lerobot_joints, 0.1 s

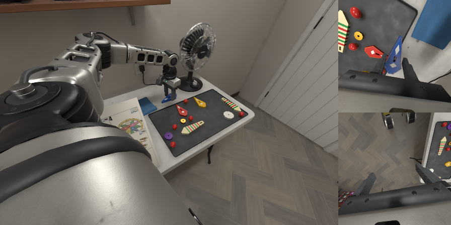R joints 104 32 -68 101 -71 116 -104, 385 -121 1138, 0 0 -100, 0 100 0, 110. L joints 87 68 -105 78 93 -73 11, 453 465 843, 0 0 -100, -1 100 0, 43. Torso joints 394. Base. Head 49 46. Camera 94 60 1268, 46 52 -72, 75 -66 0
{"right_j1.pos": 103.5, "right_j2.pos": 32.2, "right_j3.pos": -67.8, "right_j4.pos": 101.3, "right_j5.pos": -71.3, "right_j6.pos": 115.8, "right_j7.pos": -104.3, "right_grip.pos": 100, "left_j1.pos": 87.2, "left_j2.pos": 68.2, "left_j3.pos": -104.8, "left_j4.pos": 78.2, "left_j5.pos": 92.5, "left_j6.pos": -72.6, "left_j7.pos": 10.5, "left_grip.pos": 39, "t1.pos": 393.7, "forward.pos": 0.0, "left.pos": 0.0, "turn_left.pos": 0.0, "pan.pos": 48.7, "tilt.pos": 45.9}

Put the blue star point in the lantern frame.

{"right_j1.pos": 103.5, "right_j2.pos": 32.2, "right_j3.pos": -67.8, "right_j4.pos": 101.3, "right_j5.pos": -71.3, "right_j6.pos": 115.8, "right_j7.pos": -104.2, "right_grip.pos": 100, "left_j1.pos": 87.3, "left_j2.pos": 72.3, "left_j3.pos": -104.6, "left_j4.pos": 80.9, "left_j5.pos": 91.9, "left_j6.pos": -72.8, "left_j7.pos": 15.2, "left_grip.pos": 30, "t1.pos": 393.7, "forward.pos": 0.0, "left.pos": 0.0, "turn_left.pos": 0.0, "pan.pos": 48.6, "tilt.pos": 45.9}
